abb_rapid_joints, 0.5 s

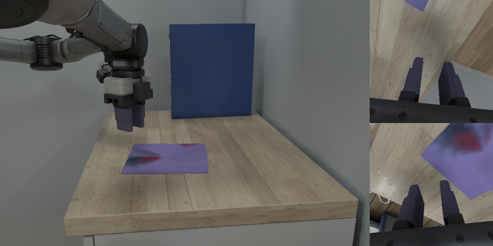R joints 105 5 -114 79 -71 71 113, 550 41 219, 0 0 -100, 70 71 0, 26. L joints 71 50 -65 103 80 -103 -31, 523 280 222, -1 0 -100, -98 -17 1, 26. Torso joints 387. Base. Camera 552 -707 434, 15 95 -28, 99 -16 -1
T_ROB_R: MoveAbsJ [104.5,4.9,-113.9,79.4,-70.6,71.2,112.8], vmax, fine, tool0;
T_ROB_R: g_MoveTo 25.9;
T_ROB_L: MoveAbsJ [70.6,49.8,-64.7,103.0,80.4,-102.8,-30.6], vmax, fine, tool0;
T_ROB_L: g_MoveTo 25.6;
Set_torso [386.6];
Set_base [0.0,0.0,0.0];

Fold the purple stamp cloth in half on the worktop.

T_ROB_R: MoveAbsJ [104.6,1.9,-120.5,81.3,-69.0,63.9,165.1], vmax, fine, tool0;
T_ROB_L: MoveAbsJ [69.5,41.0,-68.6,94.6,75.4,-98.7,-48.4], vmax, fine, tool0;
Set_base [0.0,-0.2,0.0];
